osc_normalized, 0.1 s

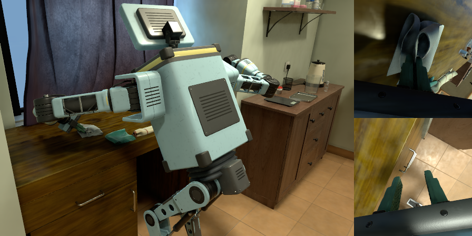R 242 -632 932, 17 -20 -97, -76 -65 0, 40. L 570 223 790, 1 -72 -70, 0 -70 72, 3. Base. Camera -730 878 1399, 64 -68 -36, -72 -69 4

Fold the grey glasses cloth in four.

[0.000, 0.000, 0.000, 0.000, 0.000, 0.000, 0.28, 0.000, 0.000, 0.000, -0.005, 0.004, 0.000, 0.93, 0.000, 0.000, 0.000]
